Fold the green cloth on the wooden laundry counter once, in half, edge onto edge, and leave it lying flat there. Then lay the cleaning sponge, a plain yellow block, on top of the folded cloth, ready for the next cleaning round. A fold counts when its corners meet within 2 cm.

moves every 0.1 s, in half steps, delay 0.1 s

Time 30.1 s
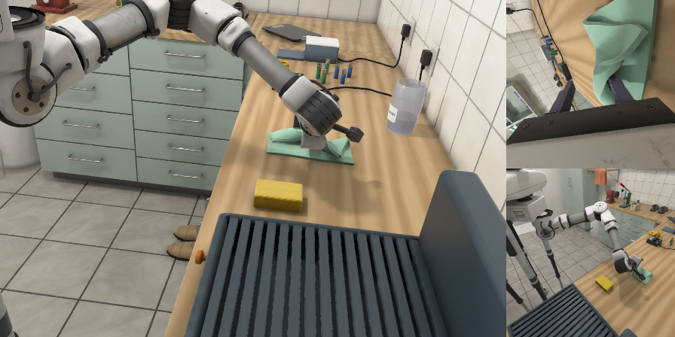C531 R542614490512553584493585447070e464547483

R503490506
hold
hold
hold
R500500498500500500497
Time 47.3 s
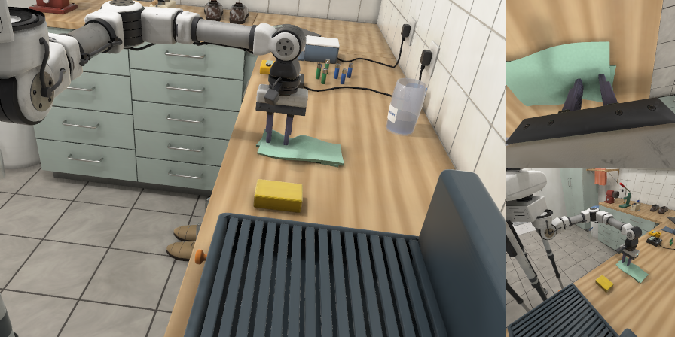C531 R522624486500600500401500513029e432565502

R501502504
hold
hold
hold
R500500502
R500496502
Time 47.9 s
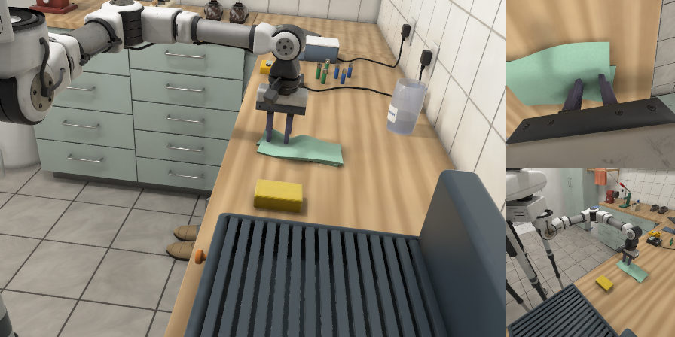C531 R522624486500600500401500515029e432565502

R500492502
R500486500500498500500
R500480502500486502500
R501478504501474504500
R501478504499468504500
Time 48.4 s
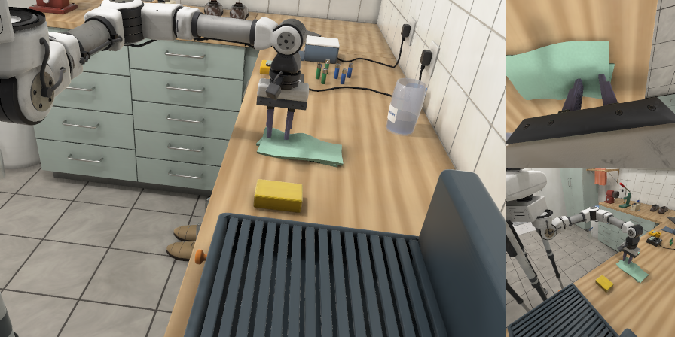C531 R522620487499600500400499505030e433562501

R499480504498466502520
R499484506500466502500
R499486506501466504500
R499488506499466504500
R497490509499466504500
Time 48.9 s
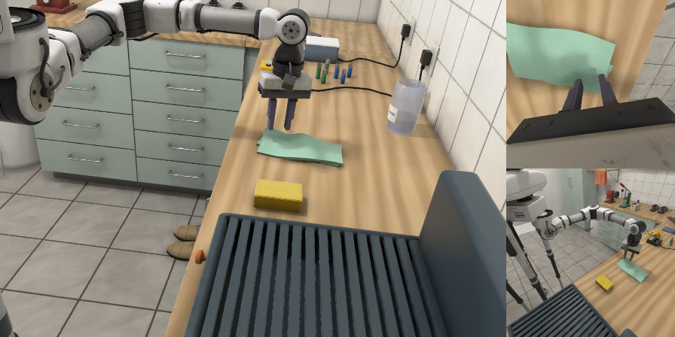C531 R521615489496600499404496473039e434559501

R498494511498468502500
R497496509498468502500
R498498511498466502500
R500500510499466504500
R499502508499466504500
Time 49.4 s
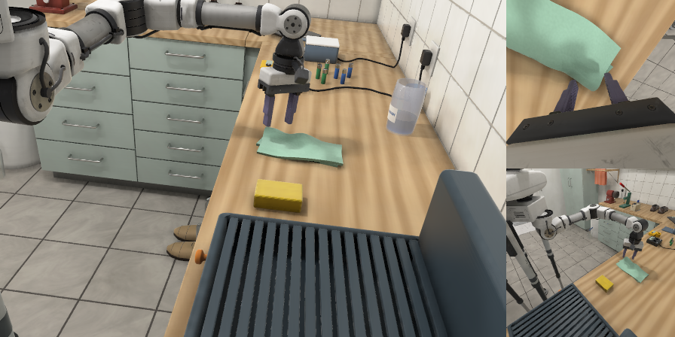C531 R521614491494600496417492445050e434558501

R499504508498468502500
R497506509498468502500
R497508509498466502500
R499508506498466502500
R501510506496468501500e496514503
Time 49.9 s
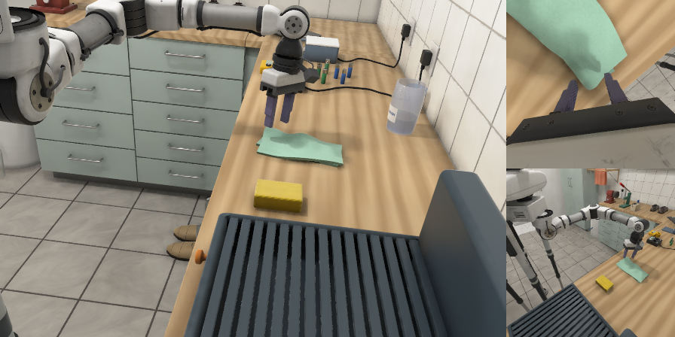C531 R520616493493599493436490424050e434559501

R501510506496468501500
R499508504498466502500
R498504502498466502500
R498502502496470501500
R500502502498482500500
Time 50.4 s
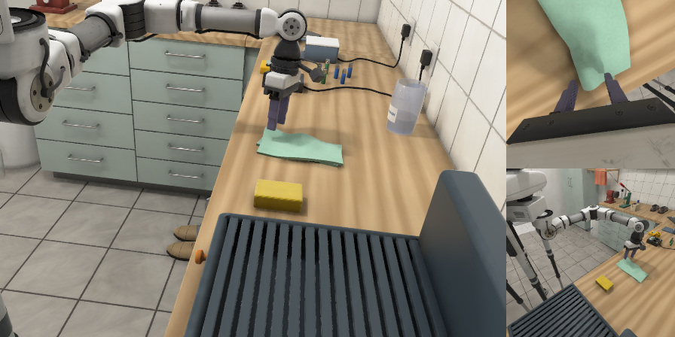C531 R520617494495599488462487409050e433561501

hold
R502500498500498500500
hold
R500500500
hold
R500504500
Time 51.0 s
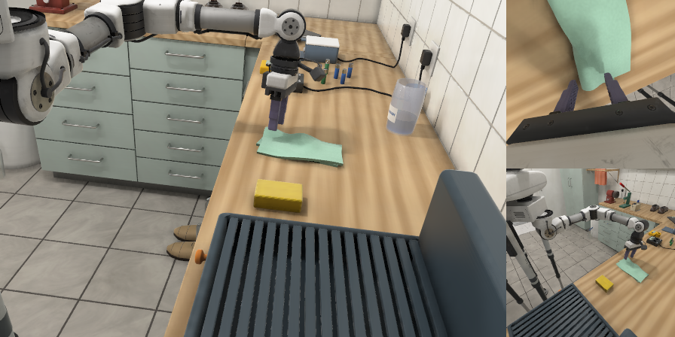C531 R520618494495599487467486407050e433561501

R498510500
R498516500
R500520500
R502524500
R500524500
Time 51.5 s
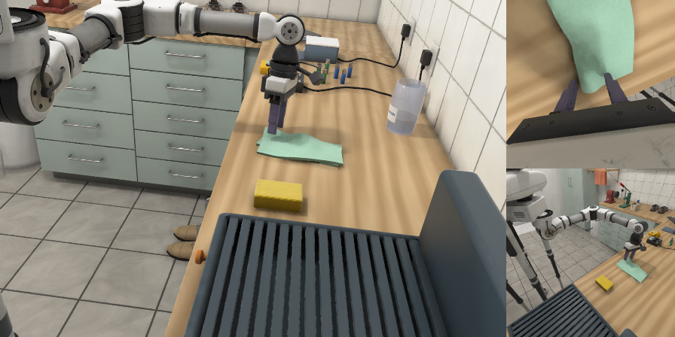C531 R520621494495599487467486407050e433563501

R500518500
R500510500500500500496
R500504502
R500502502498500500492
R500502502
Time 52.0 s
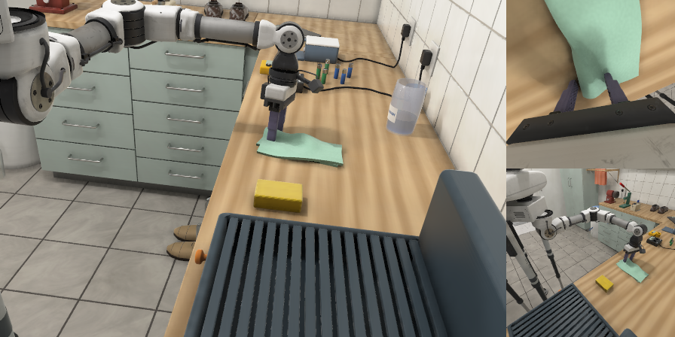C531 R520625494495599487467486407050e433564502

R502502502498500500493
R503502504498500500500
R501502506498500500495
R501500506496500501500
R501500504496500503496
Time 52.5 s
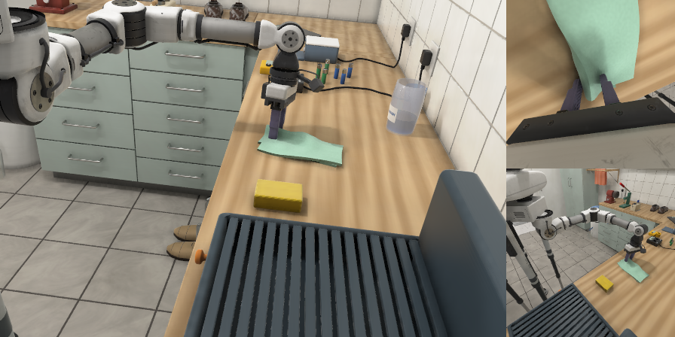C531 R521625495495599484467484407033e433565501

R501502504496500503500
R501502504496500503496
R503500506496500501500
R503500504496500501500
hold
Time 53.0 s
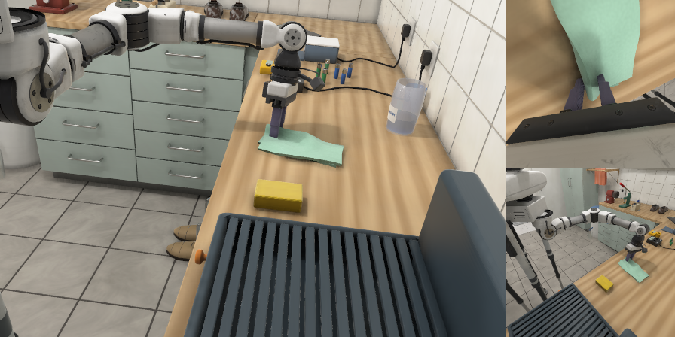C531 R521625496493598480468479408026e435566501

hold
hold
R499498504496500501495
R499496506490500504490
R499498506488500504490
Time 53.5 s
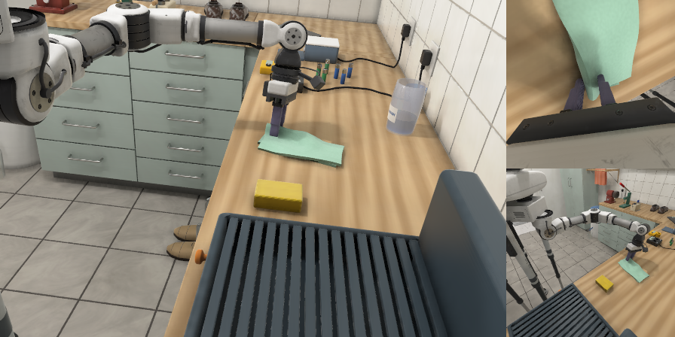C531 R521624497492597477468476408026e435566501

R501498506486500504492
R501498506485500506500
R503500508483500507497
R503500508483500507500
R503500508483500507500
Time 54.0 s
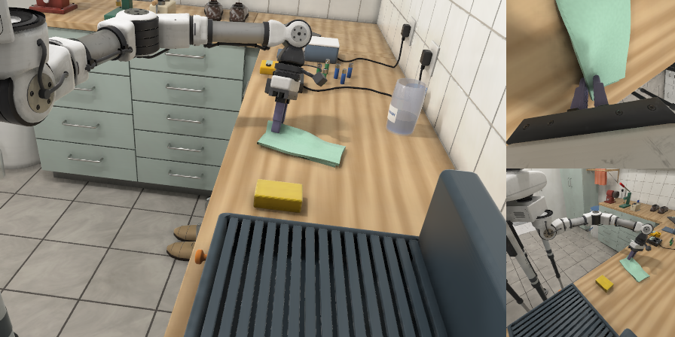C531 R521624499487592462470460413011e441569499

R503498508481500507500
R503498508479500507497
R503500508481500507500
R501500506483500505500
R501500504486500504500
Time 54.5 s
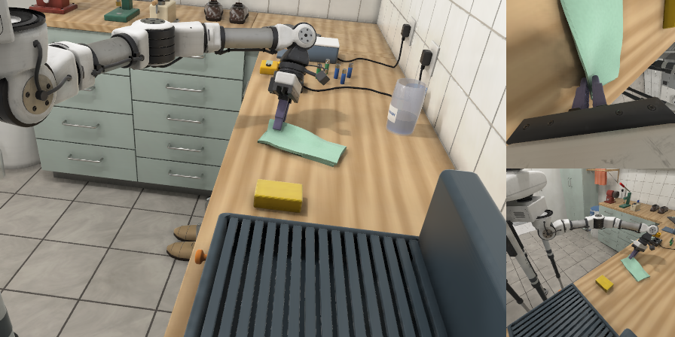C531 R522623501482583448473445421008e449572496

R501500504490500504500
Re515494492
R500500500498500500505
hold
hold
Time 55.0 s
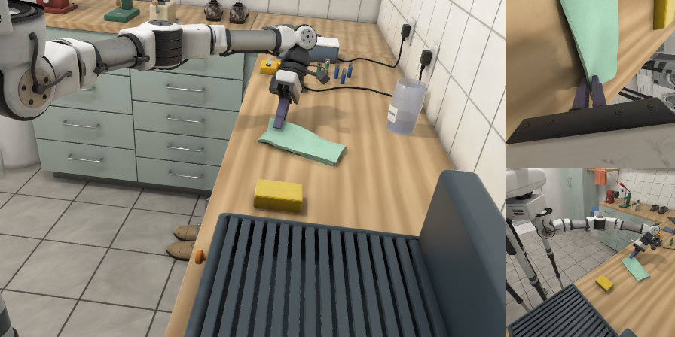C531 R522623501480580443474439425009e454573493

hold
R500498500502500500497
hold
hold
hold
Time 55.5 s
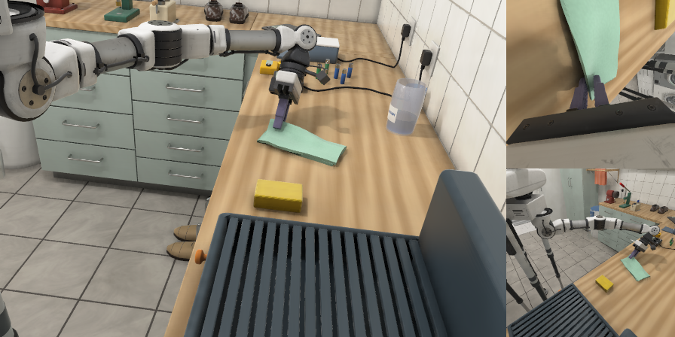C531 R522623501480580443474440424012e453573493

R500498498500502500508
R497496496500502500514
R500496498502500500500
R500496502e494488503
R501498508506500499500
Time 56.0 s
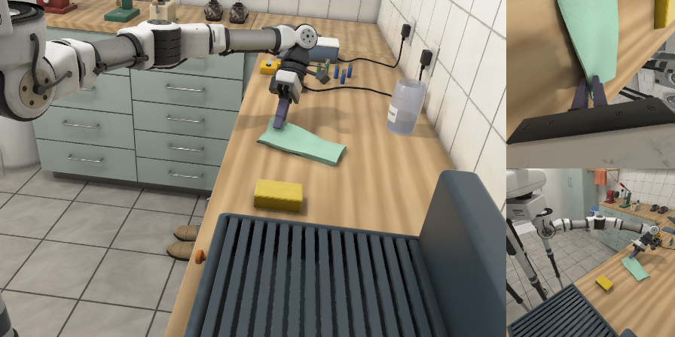C531 R522622501480580444473441424009e453572494

R505498515508500497500
R507498519512500496500
R507500521514500496500
R508498523515500494500
R508496523517500493500
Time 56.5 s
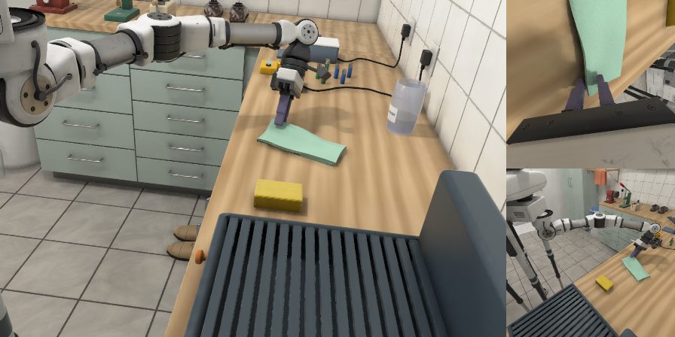C531 R524622506483587453471450418023e452568494

R507492519517500493500
R504486514517500495500
R503476508517500495500
R500470502517500493500
R499468494515500494500
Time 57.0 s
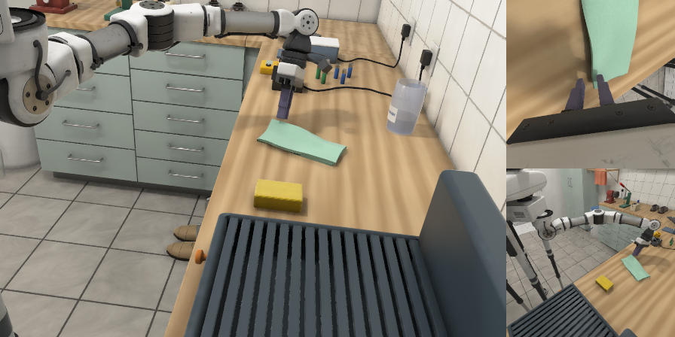C531 R525618509487593467469464412023e449564496

R496472490513500494500
R496478490510500496500
R497486492506500499500
R499492496
hold
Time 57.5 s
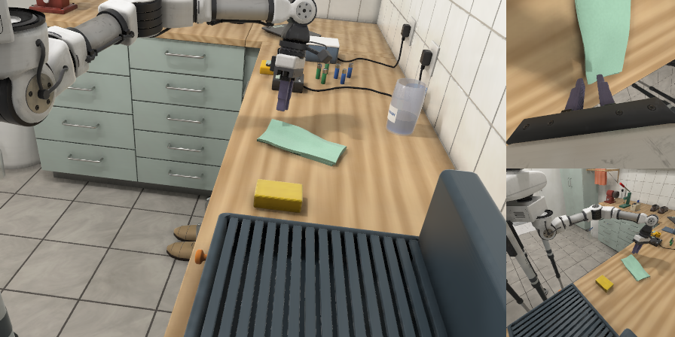C531 R524612507491597476468474409023e442557498

R500500500
hold
R500502500500500500476
R498504498502500500500
R497506496504500497500
R495512497508502497500
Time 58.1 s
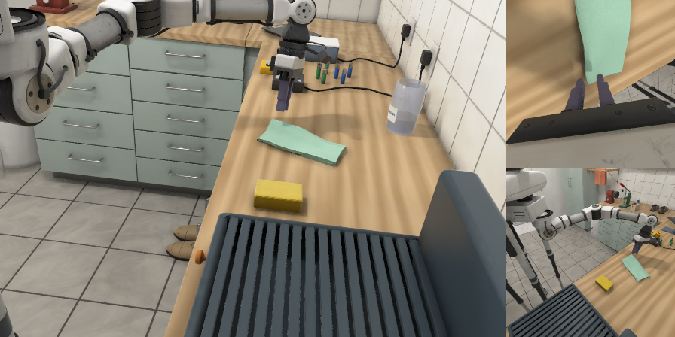C531 R524613507492597477467475409023e441557498

R491518495512504496500
R489522496515504494500
R489524496517506493500
R494524499519506493500
R498522502519506493500
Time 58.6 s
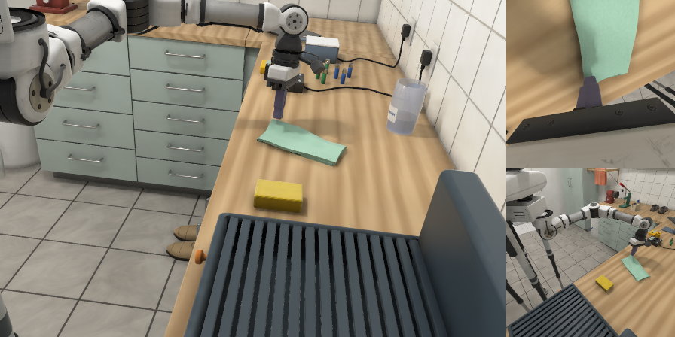C531 R522618506495599489463488408000e435556500

R501520504515506494500
R501518506511506494500
R501516508506504497500
R503514508502504500500
R503508508
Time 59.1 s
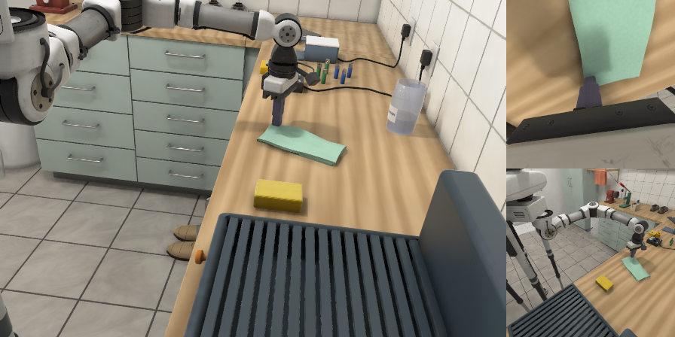C531 R522623507500600500458500409000e432556501

R503504504500502500500
R500502502
hold
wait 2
R500496500
R500490500500498500500
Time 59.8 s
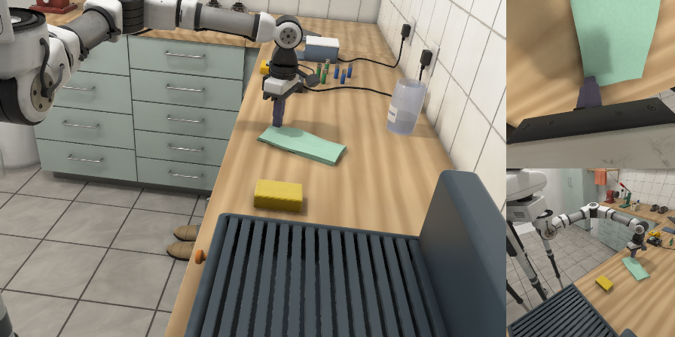C531 R522624508500600500457500410000e433557501

R501478496
R501468492500496500500
R501458482500496500500
R499454470500494500540
R499454454500494500540
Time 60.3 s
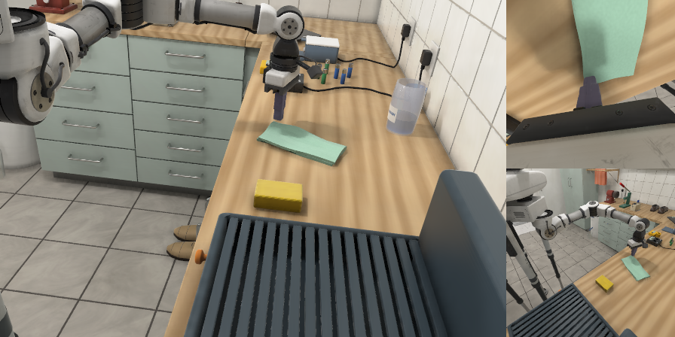C531 R523616505500600500460500409000e432552500

R499454441500492500540
R497460432500492500540
R498464427500492500540
R498470423498492500540
R497474421498492500540
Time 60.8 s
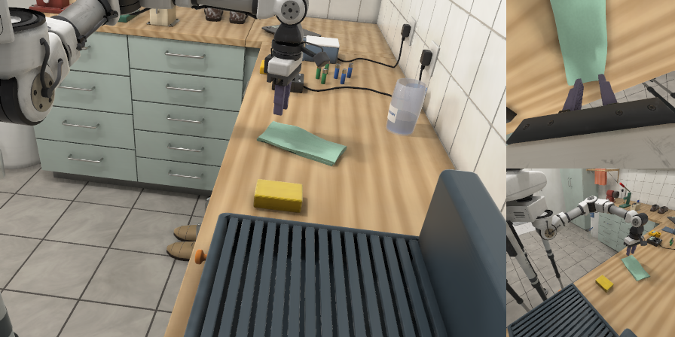C531 R522606490500600501466501406036e432545498

R497478419500492500535
R497480419500490500500
R497484419498490500500e517490491
R495488420498492500500e522512497
R495492418500492500500
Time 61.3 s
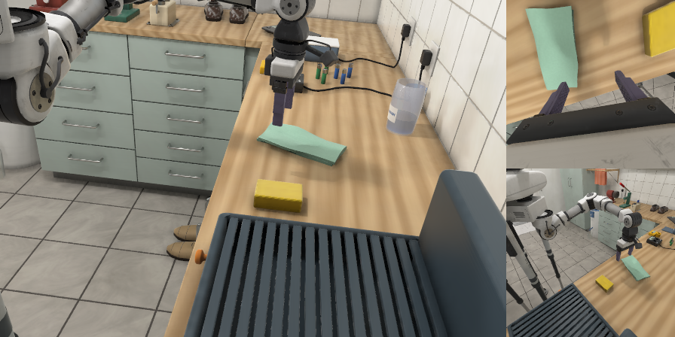C531 R521600469500600500474500403085e435540496

R497494417500492500500
R497496417500492500500
R497500417498492500500
R497506419498492500500e539508488
R497510421500492500500e545530493
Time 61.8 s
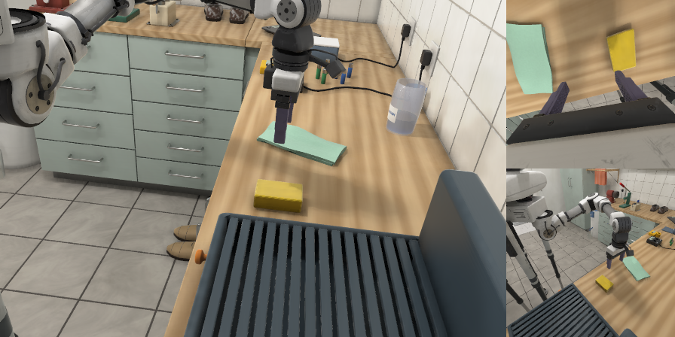C531 R520598447500600500481500402085e442539493

R497516430500492500500
R497520442498494500500
R497522458500496500500
R498524472500496500500
R500520486
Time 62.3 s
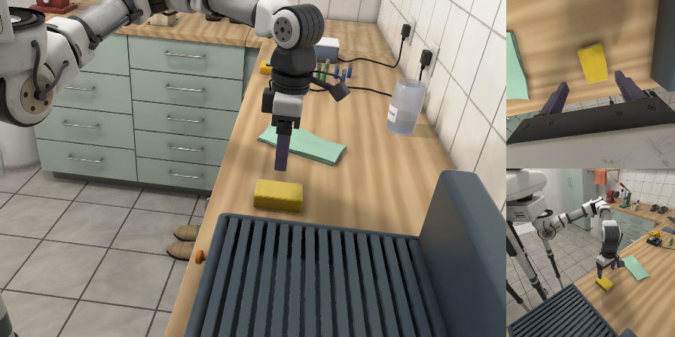C531 R519603430500600500487500401085e452543490

R499514494
hold
hold
R500500502
hold
R500502500
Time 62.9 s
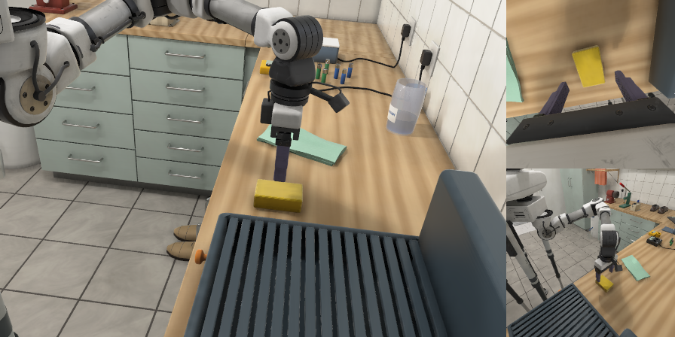C531 R519606428500600500488500401085e453544489

R500506500
R500514500
R502526500
R502538500
R500546498
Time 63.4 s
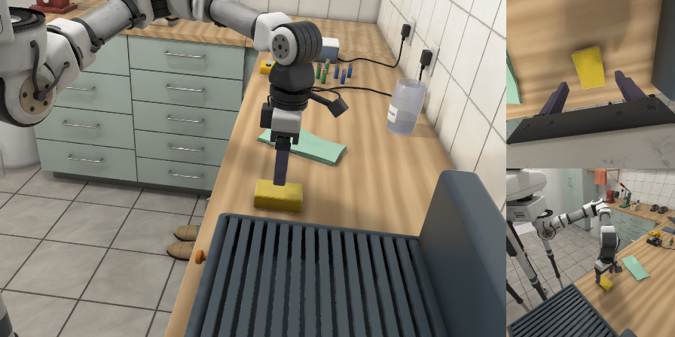C531 R519610428500600500488500401085e454546490

R500550500500500500497
R500548498
R500542498
R500530500e505522503
R502518500500500500497
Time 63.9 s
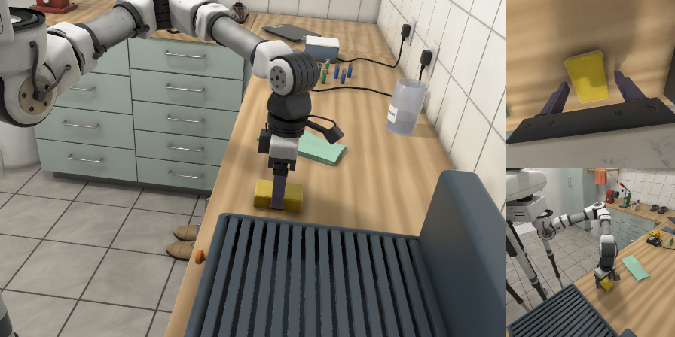C531 R519621427500600500488500401082e455551490

R500510500
R500504500500500500497
hold
R500498500500500500497
hold
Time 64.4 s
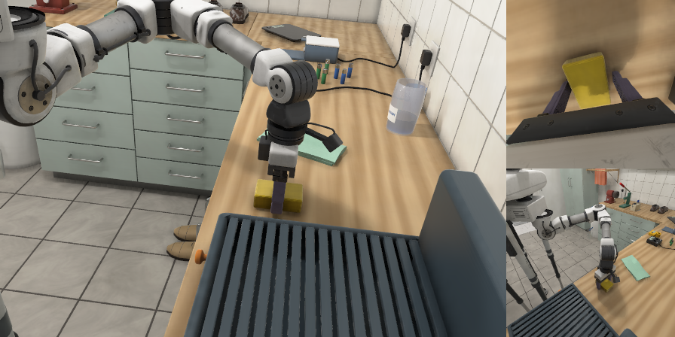C531 R519624428500600500488500401076e456553490

R500500500500500500497
hold
R500500500500500500497
hold
R500500500500500500497
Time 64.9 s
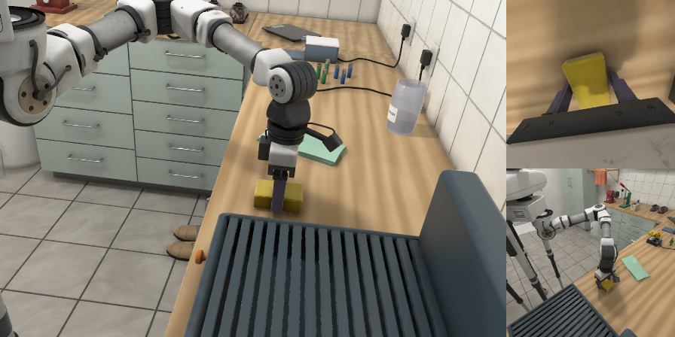C531 R519624427500600500488500401067e456553490

hold
R500500500500500500497
hold
R500500500500500500497
hold
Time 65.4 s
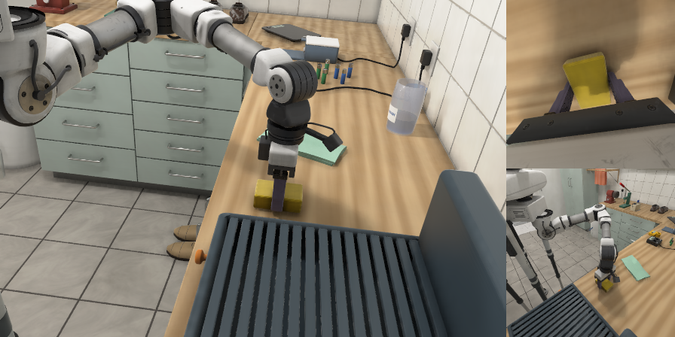C531 R519624427500600500488500401059e456553490

R500500500500500500497
hold
R500500500500500500497
hold
R500500500500500500497
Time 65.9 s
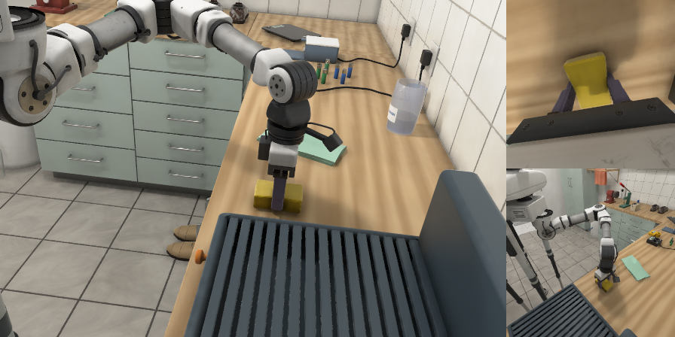C531 R519624427500600500488500401054e456553490

hold
R500500500500500500497
hold
R500500500500500500497
hold
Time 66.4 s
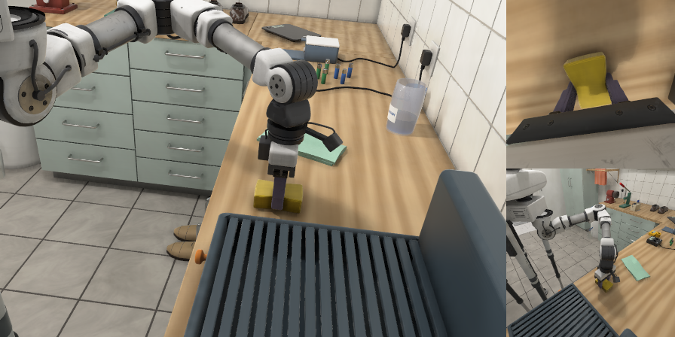C531 R519624427500600500488500401050e456553490

R500500500500500500497
hold
R500500500500500500497
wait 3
R500498500
R500494500
R500486502
R501478504
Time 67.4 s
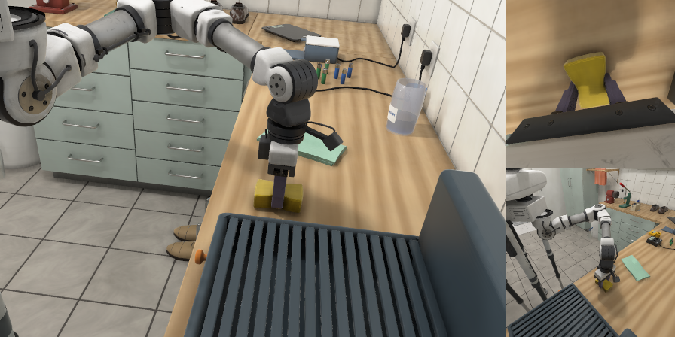C531 R519623427500600500488500401046e455552490

R503470508
R504466512
R505462521500504500500
R509458529500510500500
R513458542500512500500
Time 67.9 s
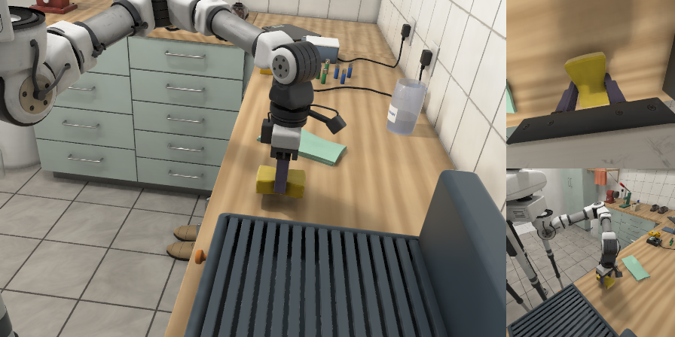C531 R520614431500600500486500401046e452548491

R515462552500512500500
R516468560500512500500
R519472566500512500500
R519476570500512500500
R520482572500512500500
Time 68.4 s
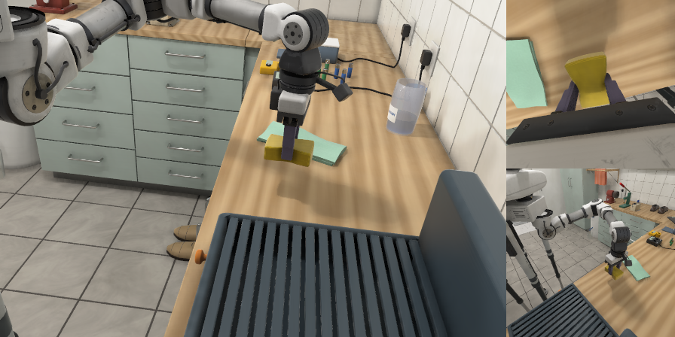C531 R524605445500600500476500403046e448547493

R520488574500512500500
R520494574502510500500
R522500573502510500500
R522504571500512500500
R520512572500512500500
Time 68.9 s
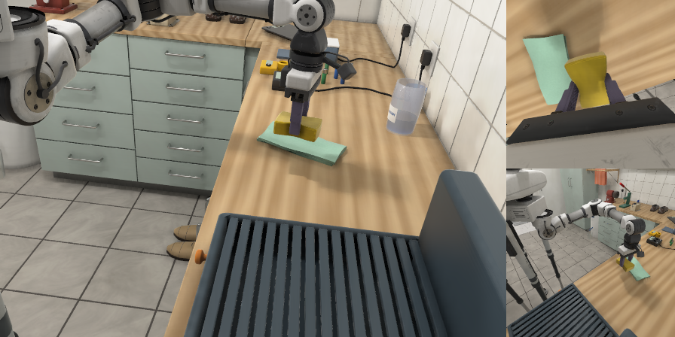C531 R530603466500600500465500406046e445549495

R519520570502512500500
R519528566502512500500
R515532558500512500500
R512538549500512500500
R510542537502512500500
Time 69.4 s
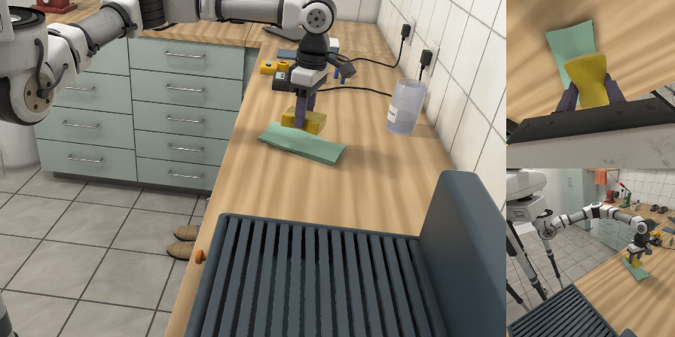C531 R535609483499600499455499411046e446555496

R508540525
R506536515
R504530510
R501524506
R500516502
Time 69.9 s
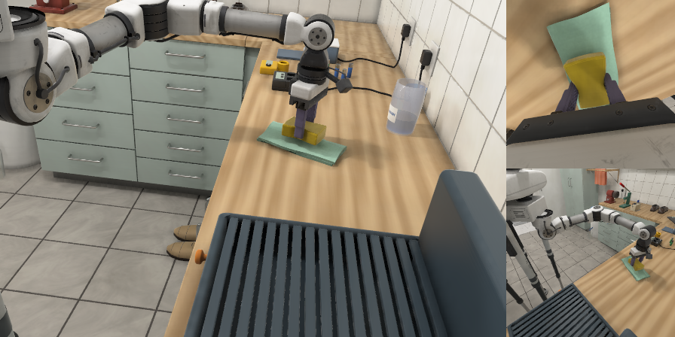C531 R537619489499600500451500413046e447559496

R500510500
hold
hold
hold
R500500500500500498517
hold
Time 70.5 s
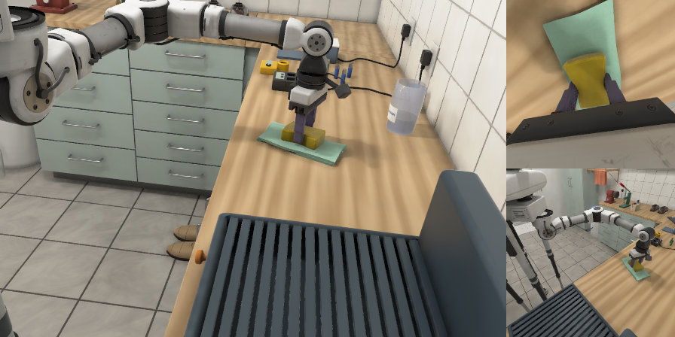C531 R537621489500600500451500413046e446560496

hold
R502500500
hold
R500500500
R500500500500500502519
